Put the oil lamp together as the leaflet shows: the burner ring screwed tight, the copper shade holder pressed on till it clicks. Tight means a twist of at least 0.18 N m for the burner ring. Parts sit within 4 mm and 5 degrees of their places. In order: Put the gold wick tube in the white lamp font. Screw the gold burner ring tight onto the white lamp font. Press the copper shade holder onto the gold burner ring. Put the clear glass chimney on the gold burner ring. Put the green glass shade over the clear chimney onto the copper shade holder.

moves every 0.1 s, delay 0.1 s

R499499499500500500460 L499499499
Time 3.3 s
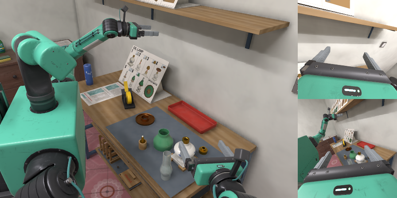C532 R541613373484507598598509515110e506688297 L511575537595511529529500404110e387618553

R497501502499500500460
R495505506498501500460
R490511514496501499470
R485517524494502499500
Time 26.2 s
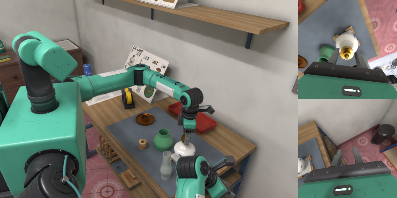C532 R572665373568571520528500404037e513669282 L546671443500600500504500400052e492627518

L499499500501447500500
L499499500500447500500
L499499500500447499500
L498499500500446499500e500500500
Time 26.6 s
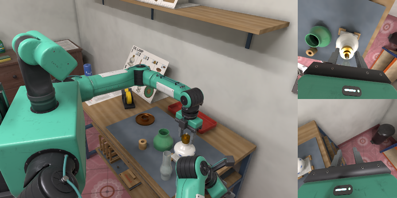C532 R572665373568571520528500404037e513669282 L546671443500600500573500432052e493628518

L498499500500447500500
L499499500500447500500
L499500500500447500500
L499499500500447500500
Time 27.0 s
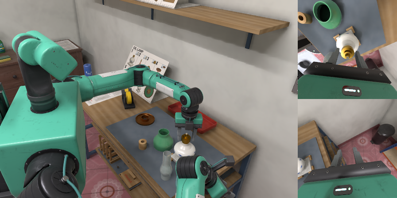C532 R572665373568571520528500404037e513669282 L546671443500600500600500504052e492629518

L499499500500447500500e501501499
L499499500501446500500
L499499500501447500500
L499499500500447500500
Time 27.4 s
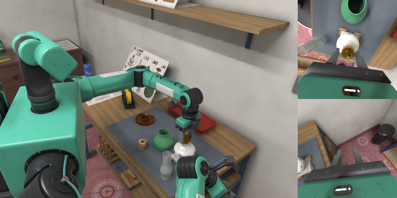C532 R572665373568571520528500404037e513669282 L546671443500600500568500574052e493629518

L499499501500448500500
L499499501500446500500e501502498
L499499500500447500500
L499499500500446500500
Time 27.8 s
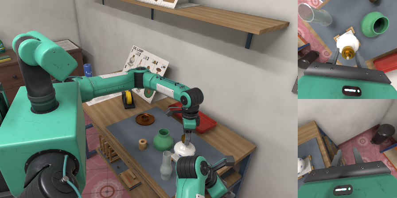C532 R572665373568571520528500404037e513669282 L546671443500600500496500600052e493631517

L498500500500447500500
L499499500500447499500e500502500
L499499500500447499500
L499499500500446500500
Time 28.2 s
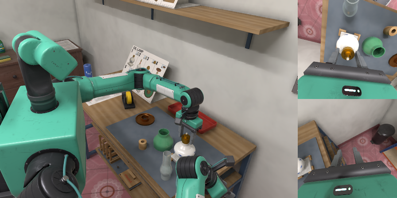C532 R572665373568571520528500404037e513669282 L546671443500600500427500568052e493632517

L499499500500447500500
L499499500501459500500
L499499500501479500500
L499499500
